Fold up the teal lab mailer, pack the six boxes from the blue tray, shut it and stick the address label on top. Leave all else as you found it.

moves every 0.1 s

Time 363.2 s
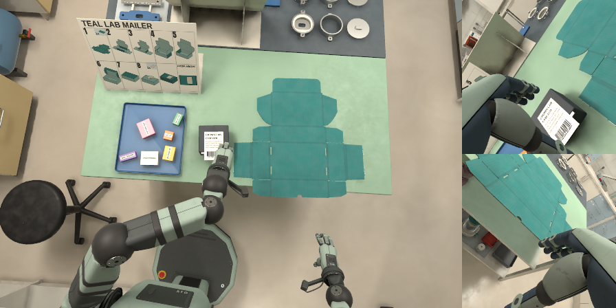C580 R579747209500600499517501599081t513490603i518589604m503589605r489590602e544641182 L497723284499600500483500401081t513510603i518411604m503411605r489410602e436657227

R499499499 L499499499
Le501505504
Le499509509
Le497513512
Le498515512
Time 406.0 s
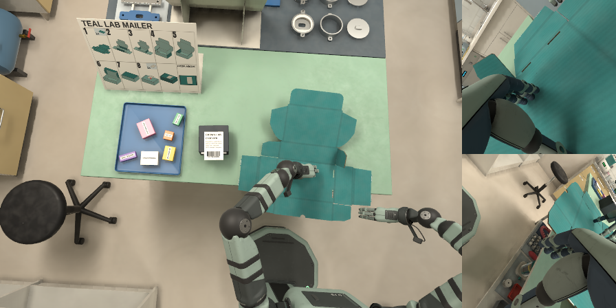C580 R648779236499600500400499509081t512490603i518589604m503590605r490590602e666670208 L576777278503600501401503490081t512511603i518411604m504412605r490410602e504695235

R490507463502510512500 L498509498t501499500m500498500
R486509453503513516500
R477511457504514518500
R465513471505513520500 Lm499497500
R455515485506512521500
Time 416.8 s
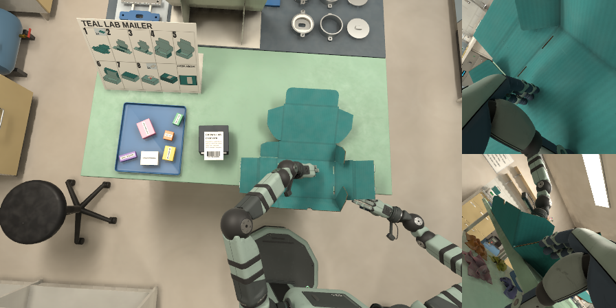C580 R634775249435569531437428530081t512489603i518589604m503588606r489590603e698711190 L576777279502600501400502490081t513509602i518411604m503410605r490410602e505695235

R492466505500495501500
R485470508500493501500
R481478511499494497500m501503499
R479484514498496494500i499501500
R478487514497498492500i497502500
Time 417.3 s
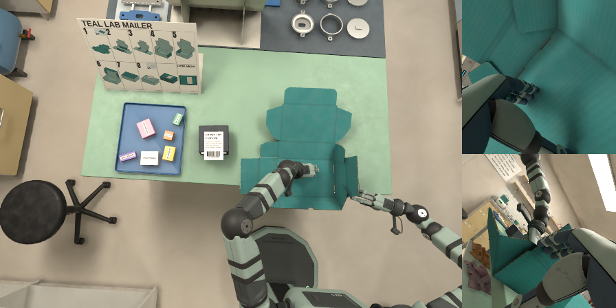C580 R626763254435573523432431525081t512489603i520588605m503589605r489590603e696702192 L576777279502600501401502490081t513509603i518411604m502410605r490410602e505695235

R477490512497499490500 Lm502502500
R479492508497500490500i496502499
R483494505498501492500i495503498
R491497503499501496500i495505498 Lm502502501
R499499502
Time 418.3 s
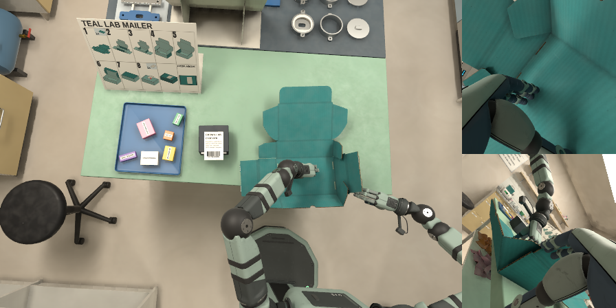C580 R632764254441577524428437529081t512489603i514590603m504592604r489590603e696698189 L576777279502600502401502490081t512508603i518411604m504410605r490410602e505695235

R531516487499504498500i501500500m500499501e509506482
R518510491i504499501m500498501e505503489
Ri502500500e502503497
Ri502501500 Lm501503500
Rm500499500
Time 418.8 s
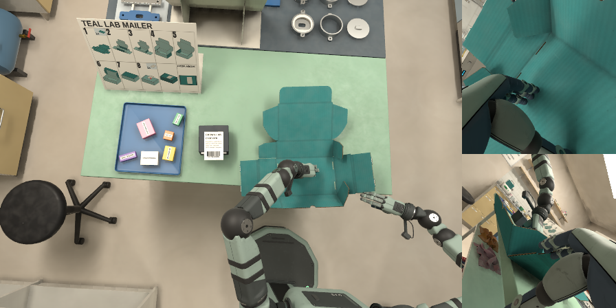C580 R639767251443579525428438531081t512489603i516588605m504590605r489590603e699700184 L576777279502600501401502490081t512508603i518411604m504410605r490410602e505695235

hold
hold
hold
Lm501503501
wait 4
Lm501502501
hold
Lm500502502
hold
hold
hold
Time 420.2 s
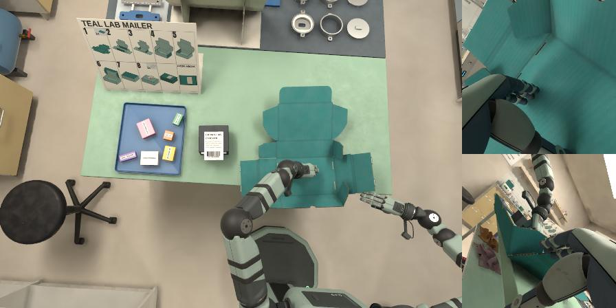C580 R639767251443579525428438531081t512489603i517589604m504590605r489590603e699700184 L576777279502600502400502490081t511508603i518411604m503410606r490410602e505695235

Lt505498500
Lm500502500
hold
hold
Lt505498501
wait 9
Lm501502500
hold
hold
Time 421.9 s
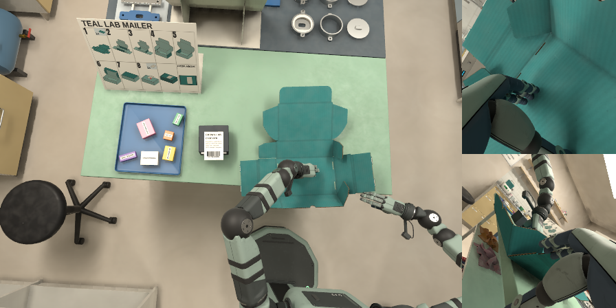C580 R639767251443579525428438531081t512489603i517589604m504590605r489590603e699700184 L576777279502600501400502490081t511508602i518411604m503410605r490410602e505695235

Lm501502501
hold
hold
hold
hold
hold
hold
hold
hold
hold
hold
hold
hold
Lm500502501
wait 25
Lt506498501
hold
hold
hold
hold
R505493496498484491500 Lm501501500
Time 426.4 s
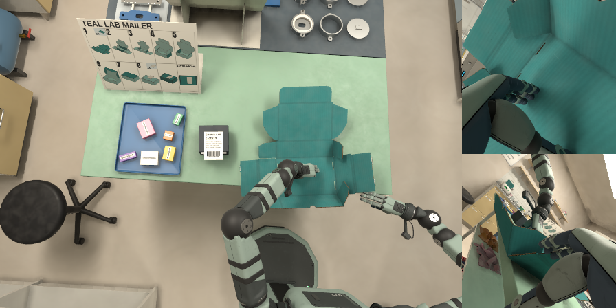C580 R639767250444579523427439530081t512489603i517589604m504590605r489590603e699700184 L576777279502600502400502491081t511508603i518411604m503411605r490410602e505695235

R508485492496471482500
R492475494493476472500
R471471495493489465500
R455468495494500461500 Lt505497500
R450472495496509464500
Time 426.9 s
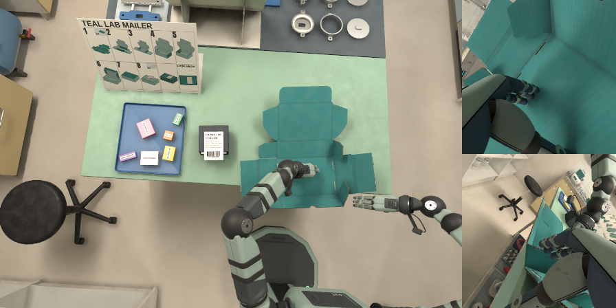C580 R632756248484599501402484512081t512489603i517589604m504590605r489590603e677668193 L576777279502600501400502490081t512508603i518411604m504410605r490410602e505695235

R452487495498522479500 Lm500501501
R456502495501534496500
R458511496504541506500
R458514499506542509500 Lt505500501
R464521502505535508500
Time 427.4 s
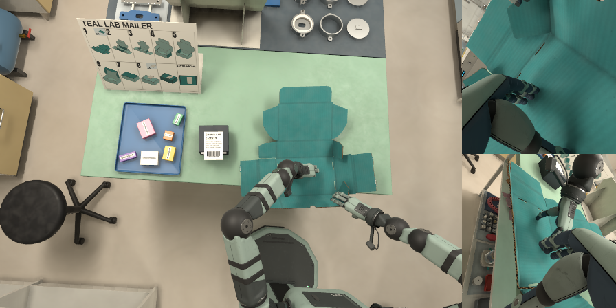C580 R607757247496600506428493569081t512489603i517589604m504590605r489590603e659656195 L576777279502600502400502491081t511508602i518411604m504411605r490410602e505695235

R473529504503525506500
R485536505502513504500
R494538505
R499530506 Lm499500500
R500519508500500500500 Lm499500500
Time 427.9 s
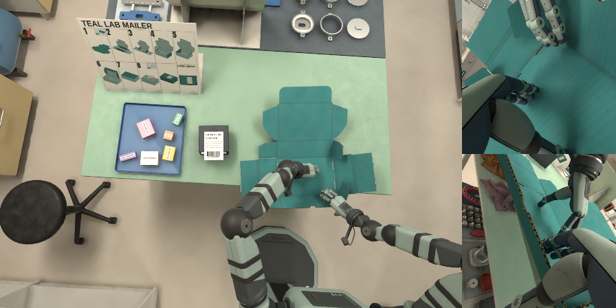C580 R601774250493599509441489580081t512489603i517589604m504590605r489590603e651666212 L576777279502600501400502491081t511508603i518411604m504411605r490410602e505695235

R499507510497500498500 Lt505498500
R499499510494501495500
R498494511490502492500 Lm499499500
R499492513487503490500
R499492517485503489500
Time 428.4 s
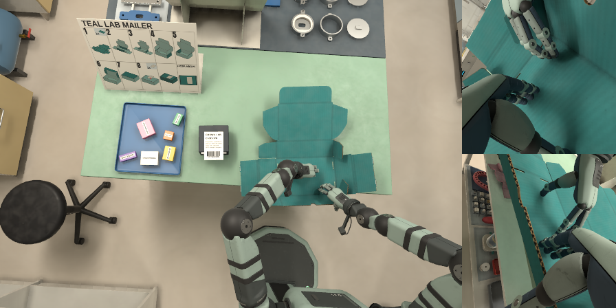C580 R601773255505600493444509582081t512489603i517589604m504590605r489590603e642663212 L576777278502600501400502491081t511507602i518411604m503410605r490410602e505695235

R499493519485504489500
R500495518487503490500t500501500 Lm500500501
R499498515489502492500
R500503509491501494500
R500507503493501496500
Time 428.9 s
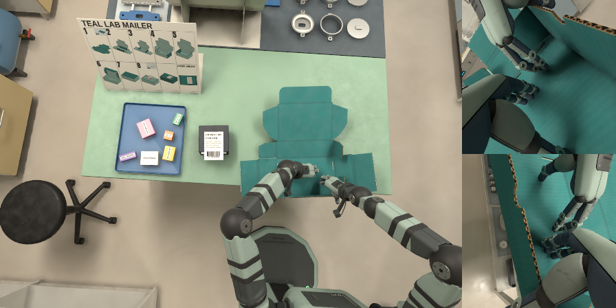C580 R601772262518594472450533580081t513488602i517589604m504589605r489590603e631664215 L576777279502600501400502491081t511507602i518411604m503410605r490410602e505695235

Rt500502501
R501506498
R501506498498500499500t500503501
Rt500504501m499502501
Rt500505501
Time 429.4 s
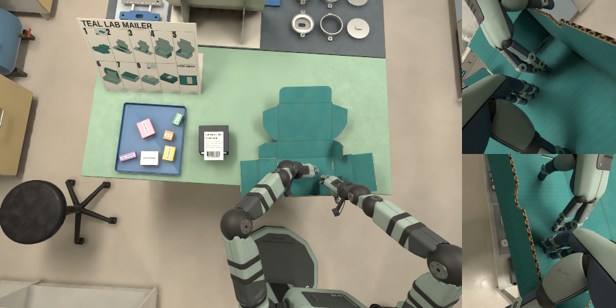C580 R601772262518594471450534580081t513489603i517589604m504588605r489590603e630665215 L576777279502600502400502491081t511507602i518411604m503410606r490410602e505695235

Lm500501500
Rm499503501
hold
Rm498504500
Rt500501500m498505500
Rt500502500
hold
Rm499506500 Lt506499501
hold
Rt500501500
Rm499507500
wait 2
Rm499508499
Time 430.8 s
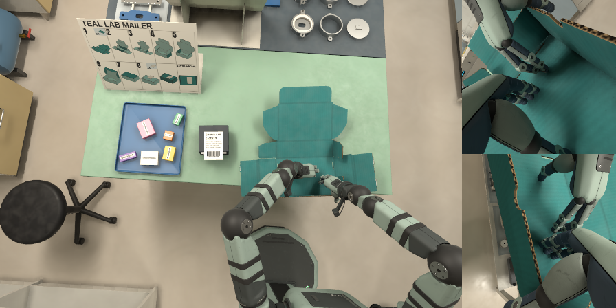C580 R601771262518594472450534580081t513493603i517589604m503588606r489590603e630665215 L576777279502600501400502491081t511507603i518411604m503411605r490410602e506695235

hold
hold
Rm498509499
hold
Lm501500500
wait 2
Rm499510498
Rt499501500
Lt507499500
Lm500500501
hold
Rm498510498
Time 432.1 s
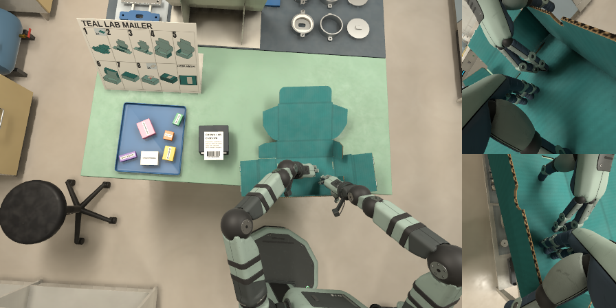C580 R601771262518594471450534580081t513494603i517589604m503589605r489590603e630665215 L576777279502600502400502490081t511507603i518411604m504410605r490410602e505695235

hold
Rm498511499 L499509497t506499501
R502507499 L497500498m500501500
R502508499m499511499 L494490501499498498500
R502509499 L480480514502491491500t503500500e470504491
L463476526504483483500t498503501
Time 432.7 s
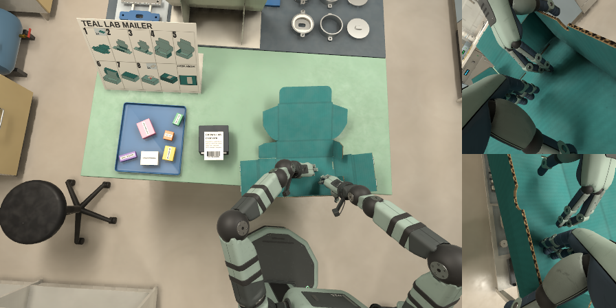C580 R601772262518594472450533580081t513493603i517589604m504588605r489590603e630665215 L573772280506600502401507486081t517506603i518411604m503411605r490410602e500694233

Rm498513498 L450480531506479479500t496503500
L448482532507478478500
L449486529511477477500t498502500
Rm498514497 L448490526514475477500
Rm498515497 L446494523516474477500
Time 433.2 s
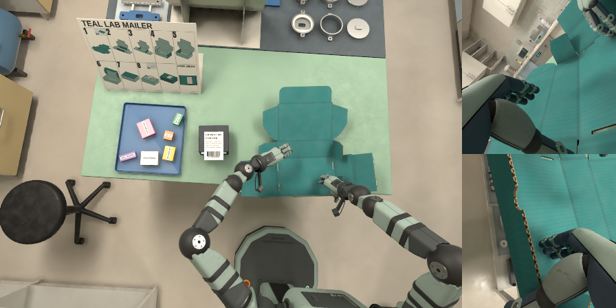C580 R601772262518594472450533580081t513493603i517589604m503588606r489590603e630665215 L547764296539588527425548454081t513510603i518411604m503411605r490410602e473706220

L448497521517475478500
Rm498515497 L462504523516479481500
Rm498516497 L481511526513485485500
Rm499516497 L499513523509491490500
L507512517505495495500
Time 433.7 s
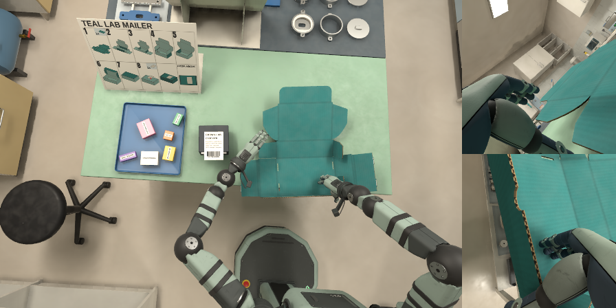C580 R601772262518594472450533580081t513493603i517589604m503588605r489590603e630665215 L531765309548564560460577450081t513511603i518411604m503411605r490410602e470723216

Rm499517496 L507506510
Rt500501500m498517496
Rm498518496
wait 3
Rm498519495 L502501501
L502502502
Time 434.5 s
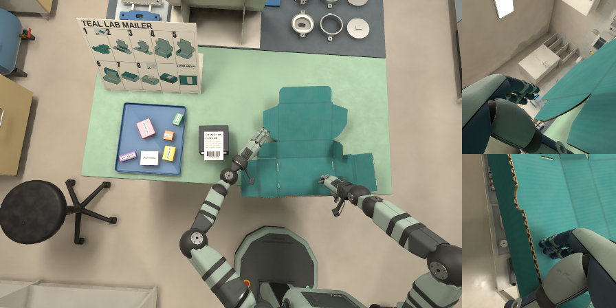C580 R601772262518594472450533580081t513494603i517589604m503588605r489590603e630665215 L533767312548562562462579451081t513511603i518411604m503411605r490410602e472725218

hold
Rm498519495
Rm498520495
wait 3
Rm498521494
hold
hold
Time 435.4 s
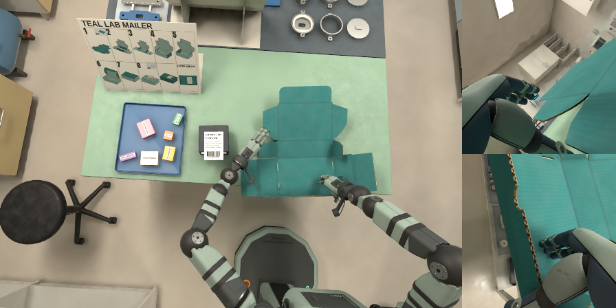C580 R601771262518594472450533580081t513494603i517589604m503590605r489590603e630665215 L533767312548562562462579451081t513511603i518411604m503411605r490410602e473725219

hold
hold
L506501503
Rm499517496 L511501505
Rm500515496 L510497502
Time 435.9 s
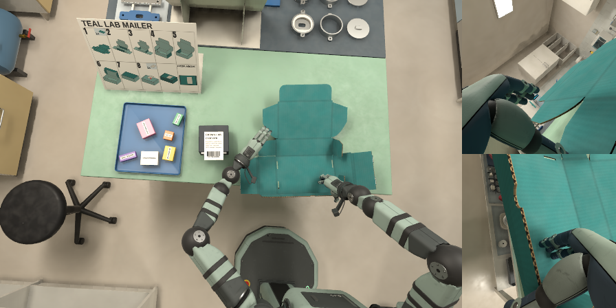C580 R601771262518594473451533580081t514494603i517589604m502594604r489590603e630665215 L535767313548562562462578451081t510512602i518411604m503411605r490410602e474726220

Rm500514497 L507490496500501500500e496497497
Rm501513497 L507484491500503500500t504498501
Rm501512497 L510483489500506500500t505497502
Rm501511497 L514483488500508500500t507497502
Rm501510498 L517485488499509500500
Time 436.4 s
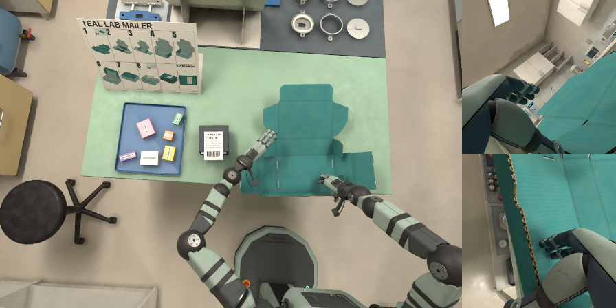C580 R601771262518595473451533581081t514494603i517589604m502594604r489590603e630665215 L539759308553562558458579455081t511511603i518411604m503411605r490410602e471721218

L518487490498509501500t507497502
Rm501509499 L516490493497507502500t505498501
Rm501508499 L510495496498504501500
Rt499500500m501507499 L504498498t502499500
Lt501500500
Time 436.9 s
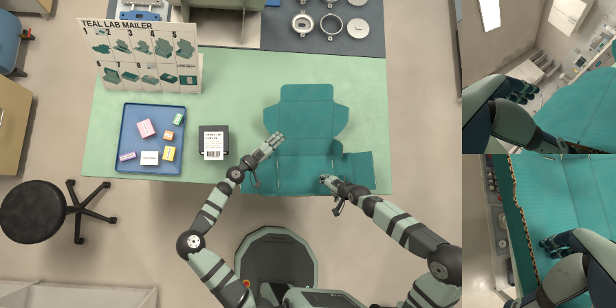C580 R601771262518595473451532581081t514494603i517589604m503594605r489590603e630665215 L544756305557564552453577457081t516509604i518411604m503411605r490410602e471718218

Rt498500500m501506499 Lt500501500
Rm502505500 Lt499501500
Lt498500500
Rm502504500 Lt498500500
hold
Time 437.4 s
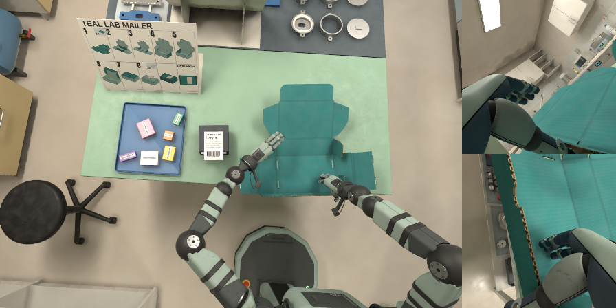C580 R601771263518595473451532581081t513493603i517589604m503593605r489590603e630665215 L544756305557564552453577457081t514510603i518411604m503411605r490410602e471718218

Rm501503500 Lt499500500
hold
Rm501502500
Rm502502501
Rm502501501
hold
Rm501500501
hold
Rm501499502
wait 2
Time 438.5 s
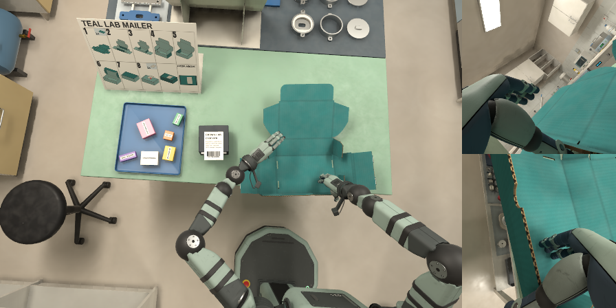C580 R601771263518595473451533581081t513493603i517589604m503592605r489590603e630665215 L544756305557564552453577457081t513511603i518411604m503411605r490410602e471718218

Rm502499501 Lt499500500
Rm502498501
R503509494
hold
Rt500501500m501497502 Lt501499500
hold
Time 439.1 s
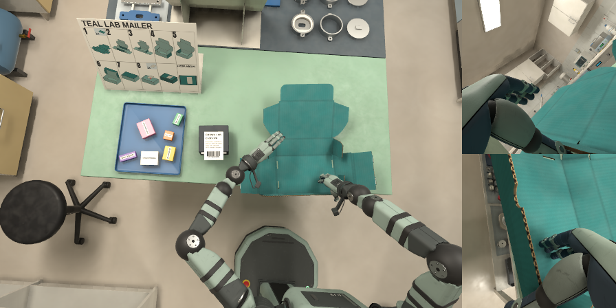C580 R601771263518595473451533581081t513494603i517589604m503592605r489590603e630665215 L544756305557564552453577457081t512511603i518411604m503411605r490410602e471718218

Rm501496502
hold
hold
Rm502495502
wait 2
Rm501494503 Lt501499500
hold
Rm501493503 Lt501499500
Lt501498501
Lt501497501
hold
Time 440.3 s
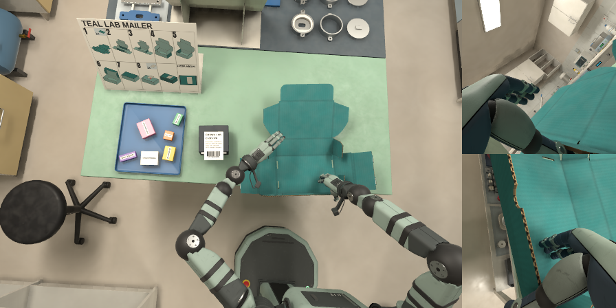C580 R601771263518595473451532581081t513494603i517589604m503591606r489590603e630665215 L544756305557564552453577457081t513509603i518411604m503411605r490410602e471718218

Rm502493502 Lt501497500
hold
Rm502492501
L507498499499503502500
L516496498496507505500
Rm501493502 L526496499493511509500
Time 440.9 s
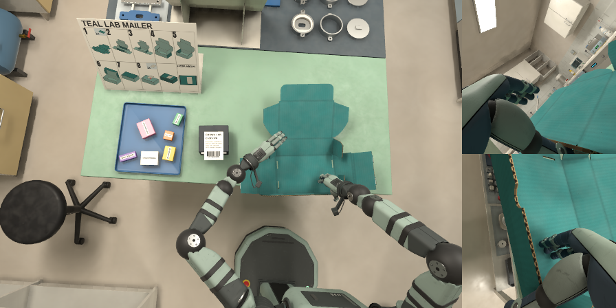C580 R601772263518595473451533581081t513494603i517589604m504589605r489590603e630665215 L547755305557567547448574457081t513507603i518411604m503411605r490410602e472716219

L534499500490514514500
L539505502488515518500
L540511504487514521500
L537517505488511521500
L532521505490508519500
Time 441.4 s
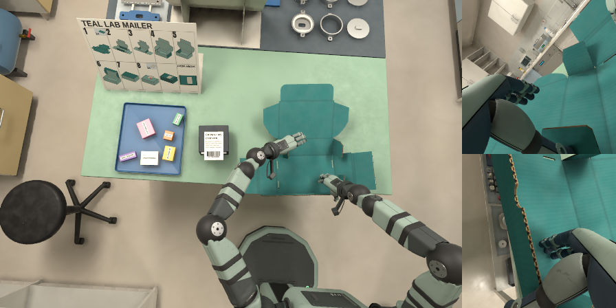C580 R601772263518594473451533580081t513494603i517589604m504589605r489590603e630665215 L564760306540589519419545461081t513507603i518411604m503411605r490410602e490704231

L526522505493506515500
L519519504496505510500
L512514502498503506500
hold
Rm500494503 L502502499
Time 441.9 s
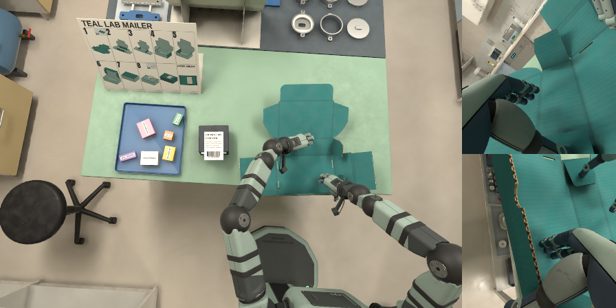C580 R601772263518594473450533580081t513494603i517589604m504589605r489590603e630665215 L572768307526596510411528465081t514507603i518411604m503411605r490410602e505704237

hold
L497495497
L490486494501500498500e483497494
L484481486501501498500e474490489
Rm500495502 L483482475500502500500
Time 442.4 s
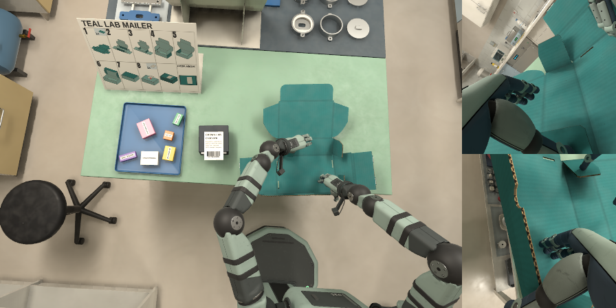C580 R601771263518595473450532581081t513494603i517589604m504589606r489590603e630665215 L569764304527596511411529465081t514506603i518411604m503411605r490410602e499702235

L484488468499503503500t499502501
L483496466498502506500t499503501
L480503468496501508500t499503500
Rm501495501 L478509470496501510500t499502499
L472512470496499510500
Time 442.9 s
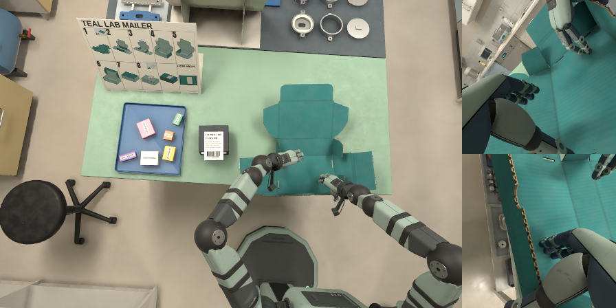C580 R601771263518595473450532581081t513494603i517589604m503589606r489590603e630665215 L558763288517598506407518467081t513509604i518411604m503411605r490410602e487692227

Rm501496501 L465513470496496509500
L460512470496493508500t500501500e472497477
Rm500496502 L458512470497492507500e471500475
L462511471497490506500
L469508472497486505500
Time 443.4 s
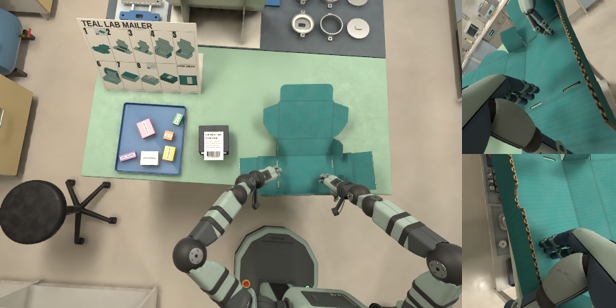C580 R601772263518594473451533580081t513494603i517589604m503589605r489590603e630665215 L537769273504600502411504455081t512511603i518411604m503411605r490410602e473689214

L480505479498487504500
L492502489
L499500497499498501500
hold
hold
